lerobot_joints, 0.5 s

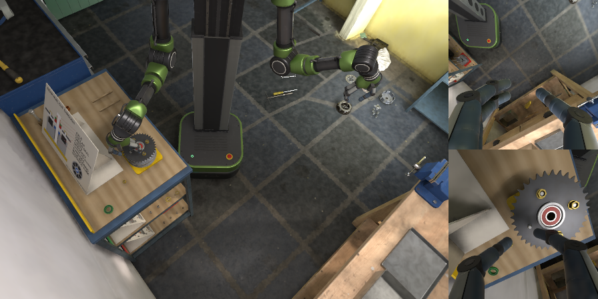R joints 17 3 94 -32 -77 -121, 480 -395 993, -2 3 -100, -28 96 3, 50, tips 0 -27 146, 12 25 147, -12 57 147. L joints 53 8 124 -22 -97 -155, 308 584 1199, 0 0 -100, 4 100 0, 40, tips 0 29 145, 12 -28 147, -12 -28 146. Torso joints 845. Base. Camera 1049 -57 2176, -44 7 -89, 2 100 7
{"right_j1.pos": 16.6, "right_j2.pos": 2.7, "right_j3.pos": 94.5, "right_j4.pos": -32.4, "right_j5.pos": -76.8, "right_j6.pos": -121.0, "right_grip.pos": 40, "right_thumb_x.pos": 0.0, "right_thumb_y.pos": -26.5, "right_thumb_z.pos": 145.8, "right_index_x.pos": 11.5, "right_index_y.pos": 24.7, "right_index_z.pos": 146.8, "right_middle_x.pos": -11.5, "right_middle_y.pos": 56.9, "right_middle_z.pos": 146.9, "left_j1.pos": 52.6, "left_j2.pos": 7.9, "left_j3.pos": 124.5, "left_j4.pos": -21.8, "left_j5.pos": -97.3, "left_j6.pos": -154.5, "left_grip.pos": 32, "left_thumb_x.pos": 0.0, "left_thumb_y.pos": 29.1, "left_thumb_z.pos": 145.2, "left_index_x.pos": 11.5, "left_index_y.pos": -28.0, "left_index_z.pos": 146.6, "left_middle_x.pos": -11.5, "left_middle_y.pos": -27.8, "left_middle_z.pos": 146.4, "t1.pos": 844.6, "forward.pos": 0.0, "left.pos": 0.0, "turn_left.pos": 0.0}

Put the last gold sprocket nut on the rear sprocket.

{"right_j1.pos": 18.6, "right_j2.pos": 14.7, "right_j3.pos": 67.4, "right_j4.pos": -22.9, "right_j5.pos": -48.0, "right_j6.pos": -143.1, "right_grip.pos": 32, "right_thumb_x.pos": 0.0, "right_thumb_y.pos": -26.2, "right_thumb_z.pos": 145.8, "right_index_x.pos": 11.5, "right_index_y.pos": 24.5, "right_index_z.pos": 146.7, "right_middle_x.pos": -11.5, "right_middle_y.pos": 35.2, "right_middle_z.pos": 146.8, "left_j1.pos": 52.8, "left_j2.pos": 7.8, "left_j3.pos": 124.7, "left_j4.pos": -21.6, "left_j5.pos": -97.3, "left_j6.pos": -154.7, "left_grip.pos": 32, "left_thumb_x.pos": 0.0, "left_thumb_y.pos": 29.2, "left_thumb_z.pos": 145.1, "left_index_x.pos": 11.5, "left_index_y.pos": -28.2, "left_index_z.pos": 146.6, "left_middle_x.pos": -11.5, "left_middle_y.pos": -28.0, "left_middle_z.pos": 146.4, "t1.pos": 844.6, "forward.pos": 0.2, "left.pos": -0.1, "turn_left.pos": 0.0}
